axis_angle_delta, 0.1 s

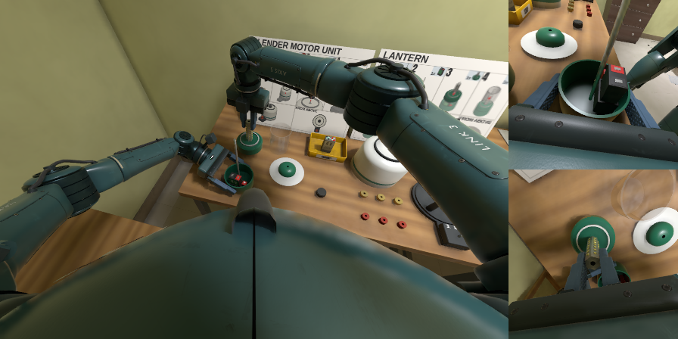R 571 17 130, 0 0 -100, -41 -91 0, 20. L 434 47 27, -38 -84 -38, -91 41 0, 91. Base. Head 0 55. Camera 102 0 551, 57 0 -82, 0 -100 0

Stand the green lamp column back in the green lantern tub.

right position: -0.1 0.0 3.0; rotation: 0.09 0.97 -0.23 0.1; gripper: 1.4
left position: 0.0 0.0 0.0; rotation: 0.15 0.71 0.69 0.1; gripper: 8.2
